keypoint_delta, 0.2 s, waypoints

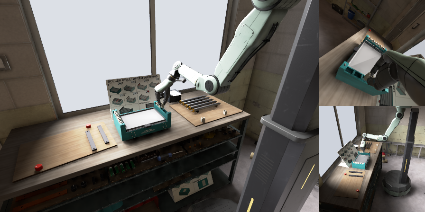R 15 491 1031, -2 100 0, -94 -2 -35, 0, tips 19 45 148, 22 68 149, 8 54 76, -13 52 67. Base. Camera 633, 0 44 90, 100 1 0

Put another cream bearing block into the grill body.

R507501501491501499482499497t501506498i501494498m500500500r500500500 B500500500
